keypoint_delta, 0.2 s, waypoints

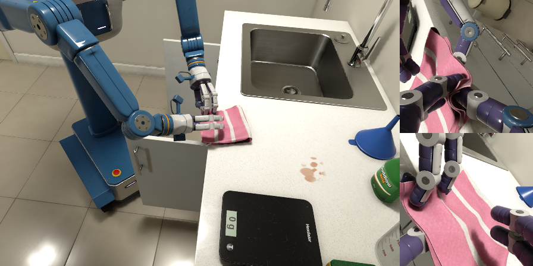R 62 592 557, 86 35 38, 51 -70 -50, 51, tips 0 -35 146, 12 33 146, -12 33 147. L 43 608 622, 21 54 -81, -40 81 43, 0, tips 0 -3 142, 12 -10 148, -12 -29 147. Camera 1526, 3 75 66, 100 -4 0

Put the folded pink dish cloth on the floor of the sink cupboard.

R502501500504495498499501502t500503500i500500500m500500500 L501500500501501500501501500t500476481i500531483m500500500
